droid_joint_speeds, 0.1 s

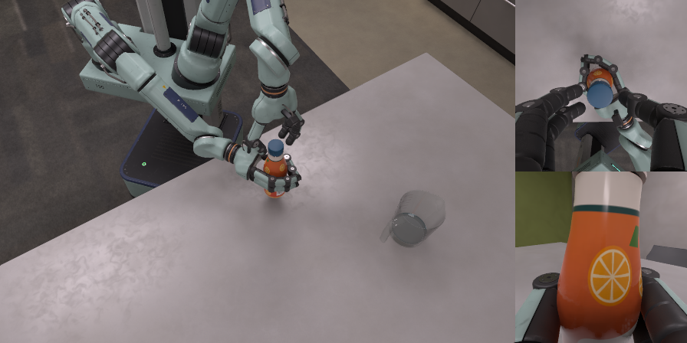R joints -48 84 12 65 134 45 -100, 475 619 140, 21 98 0, 98 -21 1, 0, tips 0 -10 174, 15 0 175, -15 1 176. L joints 13 5 -15 90 -44 87 92, 458 557 266, 4 5 -100, 78 -62 0, 53, tips 0 38 176, 15 -37 178, -15 -36 178. Torso joints 380. Camera 1088 688 1085, -54 -15 -83, -27 96 0

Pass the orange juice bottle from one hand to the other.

[0.00, 0.01, 0.00, -0.02, -0.01, -0.01, 0.01, 1.00, 0.000, 0.000, 0.000, 0.000, 0.000, 0.000, 0.000, 0.000, 0.000, -0.18, -0.48, 0.14, 0.64, -0.32, -0.75, 0.80, 0.57, 0.000, 0.000, 0.000, 0.000, 0.000, 0.000, 0.000, 0.000, 0.000, 0.000]
